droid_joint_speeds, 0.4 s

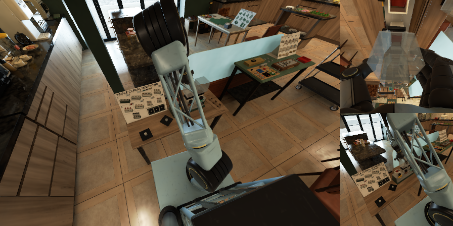R joints -23 36 -41 109 -2 34 -16, 690 -214 285, 6 -42 -90, 99 12 1, 90, tips 0 -59 176, 30 54 178, 0 54 178, -30 54 178. Torso joints 555. Base. Camera 11 182 937, 57 -18 -80, -30 -96 0

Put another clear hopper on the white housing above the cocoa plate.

[0.00, 0.00, 0.00, 0.00, 0.00, 0.00, 0.00, 0.35, 0.000, -0.078, 0.006, 0.000, 0.049, 0.002, 0.000, 0.052, 0.002, 0.000, 0.052, 0.002, 0.000, 0.000, 0.000, 0.000]
